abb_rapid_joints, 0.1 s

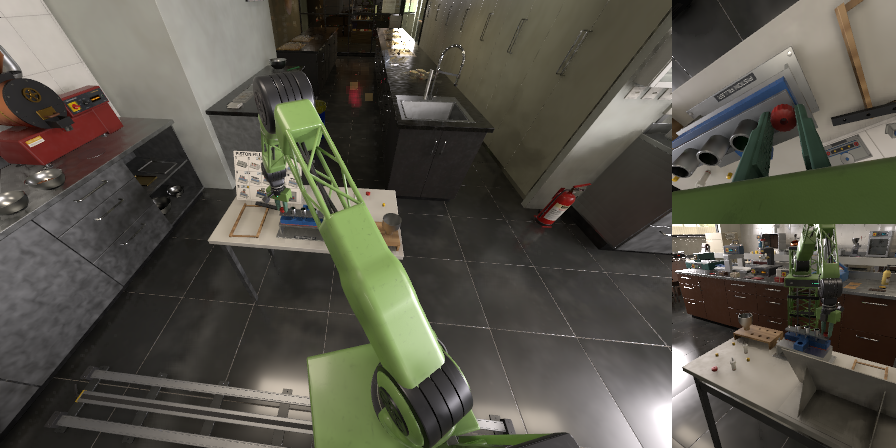R joints -18 56 90 0 35 -131, 907 283 153, 0 0 -100, 52 86 0, 28. Torso joints 816. Base. Camera 19 179 938, 68 -13 -72, -19 -98 0
MoveAbsJ [-18.5,55.6,90.0,0.1,34.5,-130.6], vmax, fine, tool0;
g_MoveTo 28.1;
Set_torso [815.6];
Set_base [0.0,0.0,0.0];

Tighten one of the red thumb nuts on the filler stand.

MoveAbsJ [-18.4,55.6,90.0,0.2,34.4,-110.6], vmax, fine, tool0;
g_MoveTo 15.7;
Set_base [0.0,0.1,0.0];
